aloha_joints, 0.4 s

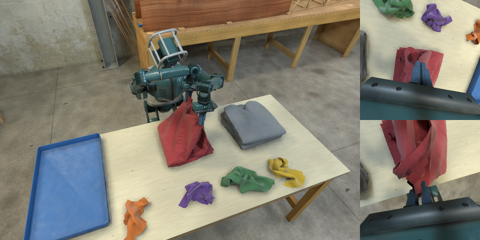R joints 134 1 -92 86 -53 102 84, 334 44 1058, 10 -19 -98, -1 -98 19, 8. L joints 114 6 -78 47 -86 101 45, 582 33 1089, 24 -13 -96, -2 -99 13, 3. Torso joints 248. Base. Camera 1342 -356 1938, -67 23 -70, 33 95 0
[1.988, 0.099, -1.360, 0.823, -1.500, 1.766, 0.778, 0.02, 2.333, 0.012, -1.602, 1.502, -0.929, 1.788, 1.472, 0.08, 0.248, 0.000, 0.000, 0.000]

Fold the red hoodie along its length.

[1.860, 0.304, -1.336, 1.059, -1.488, 1.657, 0.800, 0.00, 2.276, -0.089, -1.648, 1.499, -0.961, 1.712, 1.534, 0.04, 0.248, 0.000, 0.000, 0.000]
